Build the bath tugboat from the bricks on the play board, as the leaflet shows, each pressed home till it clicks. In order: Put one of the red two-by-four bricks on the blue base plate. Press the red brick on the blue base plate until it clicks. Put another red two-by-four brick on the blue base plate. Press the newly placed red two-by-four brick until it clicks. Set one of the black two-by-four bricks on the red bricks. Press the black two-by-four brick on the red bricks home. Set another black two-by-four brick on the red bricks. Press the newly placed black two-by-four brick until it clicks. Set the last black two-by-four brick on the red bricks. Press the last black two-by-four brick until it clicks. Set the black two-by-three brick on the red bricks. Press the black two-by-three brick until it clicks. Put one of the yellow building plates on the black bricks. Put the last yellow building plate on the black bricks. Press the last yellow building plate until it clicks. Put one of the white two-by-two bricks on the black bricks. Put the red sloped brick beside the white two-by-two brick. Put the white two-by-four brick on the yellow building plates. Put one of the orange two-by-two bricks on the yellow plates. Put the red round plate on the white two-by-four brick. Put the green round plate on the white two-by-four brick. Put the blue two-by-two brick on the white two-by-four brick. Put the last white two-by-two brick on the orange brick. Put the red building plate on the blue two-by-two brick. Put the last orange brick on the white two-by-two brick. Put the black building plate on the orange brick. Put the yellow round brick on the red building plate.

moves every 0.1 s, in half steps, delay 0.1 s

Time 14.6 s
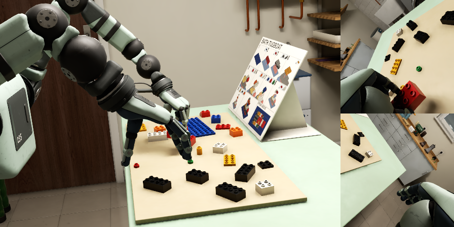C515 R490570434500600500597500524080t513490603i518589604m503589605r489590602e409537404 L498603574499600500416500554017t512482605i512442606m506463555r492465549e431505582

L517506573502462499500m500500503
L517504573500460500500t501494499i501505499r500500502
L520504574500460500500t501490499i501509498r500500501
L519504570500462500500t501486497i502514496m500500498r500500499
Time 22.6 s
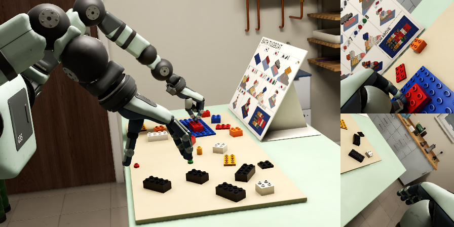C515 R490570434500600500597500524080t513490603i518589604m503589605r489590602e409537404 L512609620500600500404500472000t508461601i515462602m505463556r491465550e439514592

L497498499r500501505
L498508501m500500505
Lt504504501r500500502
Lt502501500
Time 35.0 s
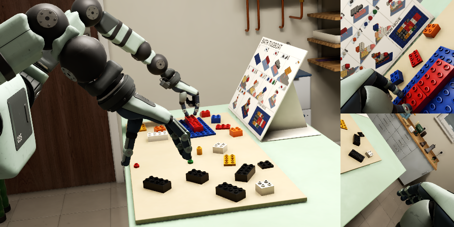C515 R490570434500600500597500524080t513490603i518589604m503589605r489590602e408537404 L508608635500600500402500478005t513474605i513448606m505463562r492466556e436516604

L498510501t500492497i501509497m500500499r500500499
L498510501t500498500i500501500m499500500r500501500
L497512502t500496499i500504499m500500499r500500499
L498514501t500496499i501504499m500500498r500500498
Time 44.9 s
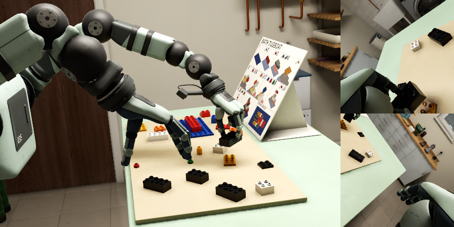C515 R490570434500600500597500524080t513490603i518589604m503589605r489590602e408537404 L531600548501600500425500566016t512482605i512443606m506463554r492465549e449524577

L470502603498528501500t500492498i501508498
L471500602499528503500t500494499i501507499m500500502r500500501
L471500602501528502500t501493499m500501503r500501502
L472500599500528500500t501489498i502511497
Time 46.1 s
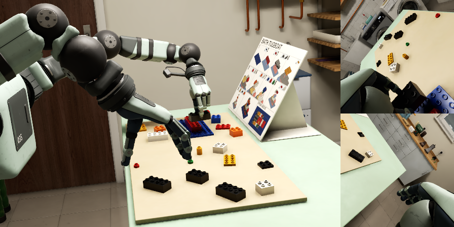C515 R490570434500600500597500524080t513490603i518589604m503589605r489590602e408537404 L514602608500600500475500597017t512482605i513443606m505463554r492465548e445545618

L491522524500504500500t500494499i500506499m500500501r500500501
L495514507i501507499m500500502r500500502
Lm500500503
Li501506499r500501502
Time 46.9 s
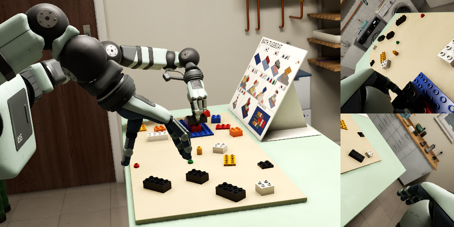C515 R490570434500600500597500524080t513490603i518589604m503589605r489590602e408537404 L512607615500600500480500598017t513483605i513442606m505463558r492466552e444552621

L497498495t500494499i500506498
Lt501491499i501509498r499500500
Lt501487498i502513497m500500498r500500498
Lt501482496i502517495
Lm500500497r500500498
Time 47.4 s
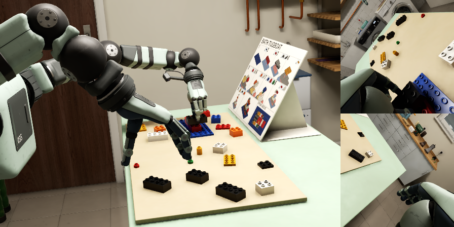C515 R490570434500600500597500524080t513490603i518589604m503589605r489590602e408537404 L512607615500600500480500598016t513482605i513443606m505463559r491466552e444551621

L495500499500502500500t501486497i502513496m500500497r500500498
L490502499498504501500t501489498i502511498r500500498
L488502500498506501500t501490498i502510498m500500498r500499498
Lt501491498i501509498m500499499
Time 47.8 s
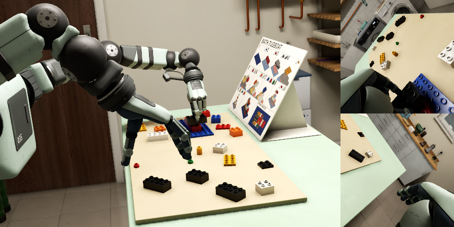C515 R490570434500600500597500524080t513490603i518589604m503589605r489590602e408537404 L512607615500600500481500598016t512482605i513443605m505463555r492466550e444552621

Lt501493499i501508498
Lt500494499i500507498m500500501r500500501
Li500506499m500501502
Lt500493499m500501503r500501502
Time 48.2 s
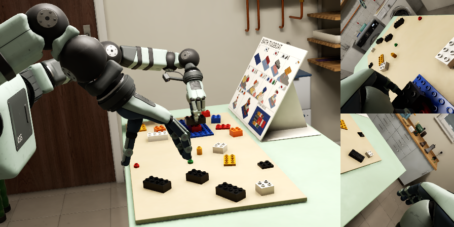C515 R490570434500600500597500524080t513490603i518589604m503589605r489590602e408537404 L511607615500600499483501599017t513482605i513443606m505463554r492465549e444552621

L498502501497500499500t500491498i501509498r500500501
L498504501t501492499i502508498m500500501
L496506500t500494499i501507498
L495504499
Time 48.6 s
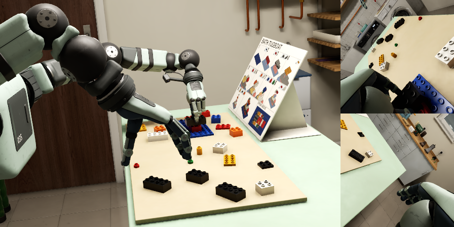C515 R490570434500600500597500524080t513490603i518589604m503589605r489590602e408537404 L511608615500600498483502599016t512482605i512442606m505464557r492465550e444553622

Lt501491498i501509498
L497500499t501486497i502513497m500499499r500500499
Lt502483496i503516495m500499498r500499498
Lt502482496i503518495
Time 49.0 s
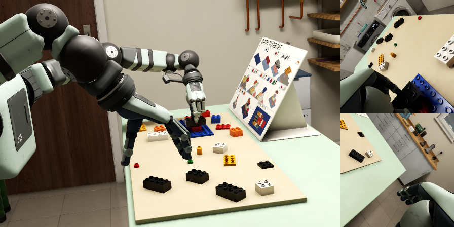C515 R490570434500600500597500524080t513490603i518589604m503589605r489590602e408537404 L511608615500600498483502599016t512482605i513443605m505463556r492465550e444553622

Lt501490498i501510498r500500499
Lt500499500i500501500m500501501r500501501
Lt500501500i500499500
Lt500501500i500499500
Lt500501500i500499500
Lt500501500i500499500
Lt500505500i500495500
Lt500507500i500492500m500500503r500501503
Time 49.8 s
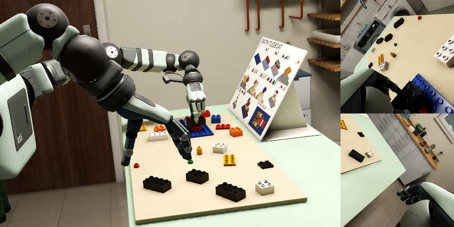C515 R490570434500600500597500524080t513490603i518589604m503589605r489590602e408537404 L511608615500600498483502599019t512484605i513440606m505464556r492465550e444553622

Lt500505500m500500505r500501504
Lt500502500m500500505r500501504
Lr500500503
Lr500500502
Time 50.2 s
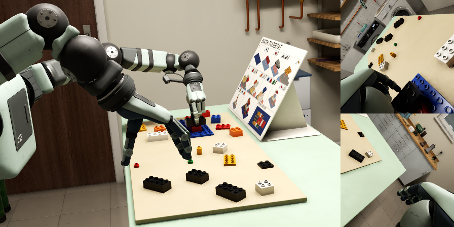C515 R490570434500600500597500524080t513490603i518589604m503589605r489590602e408537404 L511608615500600498483502599029t512490605i513433606m505464561r492466554e444553622

L497496499m500500501
L497488499
L497478499
L497472499
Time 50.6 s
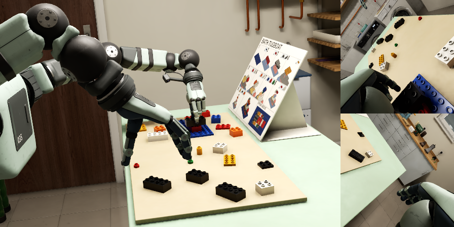C515 R490570434500600500597500524080t513490603i518589604m503589605r489590602e408537404 L511607615500600498483502599029t512489605i513433606m505464562r492466555e444553622

L496478500
L496488500
hold
hold
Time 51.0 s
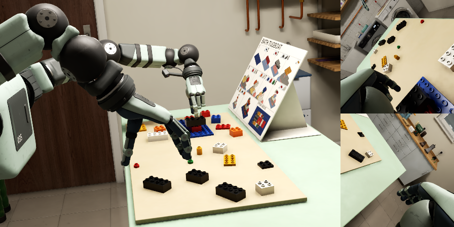C515 R490570434500600500597500524080t513490603i518589604m503589605r489590602e408537404 L511603615500600498483502599029t512489605i513433606m505464562r492466555e444551622

Lt501499500i500502500
L496500498502500499500t501495500i500505500
Lt500492500i500508500
L497498499503500501500t500489500i500510500
L497498499t500488500i500511500
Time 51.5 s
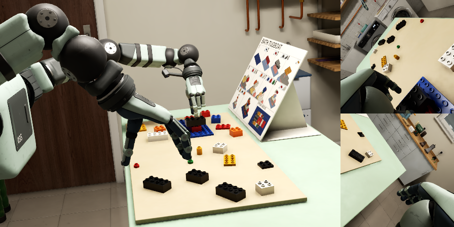C515 R490570434500600500597500524080t513490603i518589604m503589605r489590602e408537404 L511603615500600499483501599020t513484605i513438606m505464562r492466555e444550622

L497500499502500499500t500489500
L497506499t500495500i500507500
L497510499t500496500i501505500
L497510499t500498499i501504499
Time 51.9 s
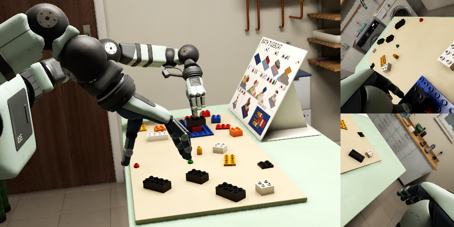C515 R490570434500600500597500524080t513490603i518589604m503589605r489590602e408537404 L511604615500600500483500599005t513473605i513449606m505464562r492466555e444550621

L497510499t500491497i501510497m500500499r500500499
L497512499t500497500i500501500m500499500r500500501
L496516500t500496499i500504499
L497522502t501490497i502510497m500500499r500500499
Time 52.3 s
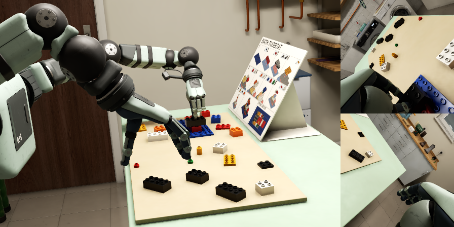C515 R489570434500600500597500524080t513490603i518589604m503589605r489590602e408537404 L511606615501600500483500599001t513472605i513452605m505463562r492466556e444551621

L498528504t501486495i502513495m500500497r500500497
Lt501489496i502510496
L495522503t500491497i501508497m500500497r500500498
L497510499t500493498i501505498m500500497r500500498
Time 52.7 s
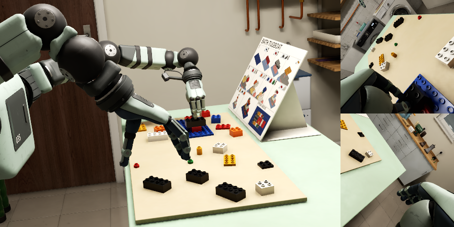C515 R489570434500600500597500524080t513490603i518589604m503589605r489590602e409537404 L511606615502600501483500598000t514470604i514457604m505463559r492466553e444552621

L497494495t500493498i500502499r500500498
L499480494t501490497i501506497m500500497r500500498
R497498499 L497498499t500502501i499493502m500500502r500500504
hold
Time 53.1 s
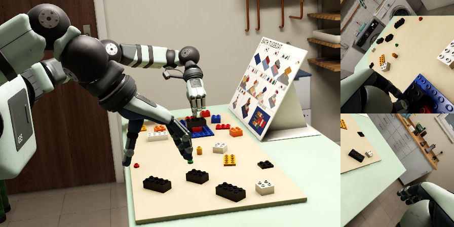C515 R490570434499600500597501524080t513490603i518589604m503589605r489590602e409537404 L512605615500600500483500599000t513467603i514458603m505463556r492466551e444551621

Lm500500503
R498500501 Lm500500502
L497500499t500501501m500500502
Lt500502501i499496501m500500502
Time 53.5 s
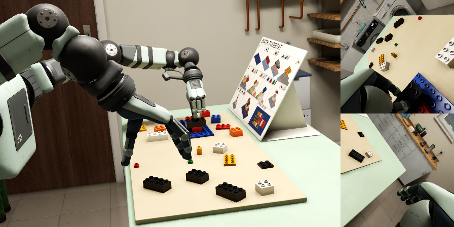C515 R490570434500600500597500524080t513490603i518589604m503589605r489590602e408537404 L511606615500600500483500599000t513469604i514453605m505463560r492466555e444551621

L497494499t500505501i499492501m500500502
L497488499t500508500i499487501
L497478499t500511500i499483500m500500501
L496472498t500512499i500486499
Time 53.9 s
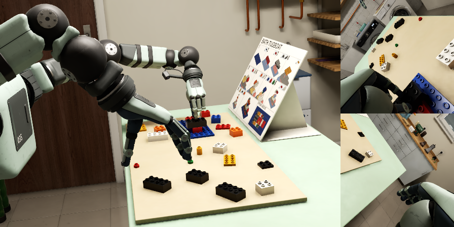C515 R490570434500600500597500524080t513490603i518589604m503589605r489590602e408537404 L511605615500600500483500599009t513475605i513444606m505463562r492466555e444551621

L497468490t500512500i500490500
L499468478500498500500t500512500i500493500
L502476455500494500500t500512500i500492500
L506484430502492499500t500512500i500491500
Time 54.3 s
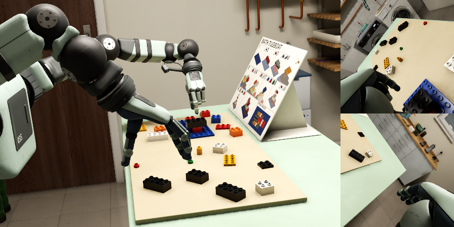C515 R490570434500600500597500524080t513490603i518589604m503589605r489590602e408537404 L511598612501600500482500598030t513490605i513430606m505463562r492466555e443547621

L508494410500490500500t500512500i500489500
L511504399500488500500t500510500i500490500
L509508396500486500500i500494500
L507506397500486500500
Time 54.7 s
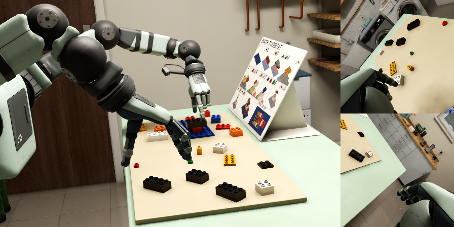C515 R490570434500600500597500524080t513490603i518589604m503589605r489590602e408537404 L514598589500600501472499596052t513504605i512416605m505463562r492466555e447532605

L508506394500486500500
L509506396500486500500
L507506397500486500500
L505502398499486498500
